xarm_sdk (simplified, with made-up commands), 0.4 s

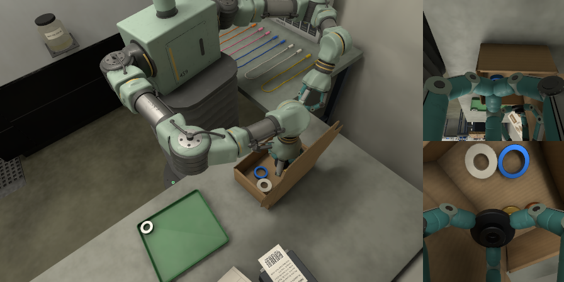R 505 6 113, 0 0 -100, -39 92 0, 39, tips 0 -29 132, 25 13 131, -23 13 132. L 430 221 149, 0 -47 -88, 87 44 -23, 0, tips 0 7 132, 6 -3 133, -5 -3 133. Base. Camera 719 -405 869, -49 34 -80, 68 72 -12
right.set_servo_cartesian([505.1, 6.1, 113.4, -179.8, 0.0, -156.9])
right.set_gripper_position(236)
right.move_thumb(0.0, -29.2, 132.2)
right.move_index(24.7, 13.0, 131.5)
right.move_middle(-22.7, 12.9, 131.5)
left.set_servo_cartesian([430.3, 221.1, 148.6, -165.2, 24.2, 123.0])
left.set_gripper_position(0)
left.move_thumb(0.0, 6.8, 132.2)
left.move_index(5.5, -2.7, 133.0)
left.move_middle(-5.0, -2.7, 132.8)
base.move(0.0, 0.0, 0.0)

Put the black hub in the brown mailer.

right.set_servo_cartesian([502.2, 7.7, 60.0, -179.8, -0.1, -156.4])
right.set_gripper_position(147)
right.move_thumb(0.0, -9.8, 121.6)
right.move_index(-1.7, -0.9, 111.0)
right.move_middle(3.5, -2.1, 111.6)
left.set_servo_cartesian([430.2, 220.9, 148.6, -165.3, 24.2, 123.0])
left.move_thumb(0.0, -2.3, 125.2)
left.move_index(-7.6, 4.3, 122.0)
left.move_middle(9.0, 5.3, 121.7)
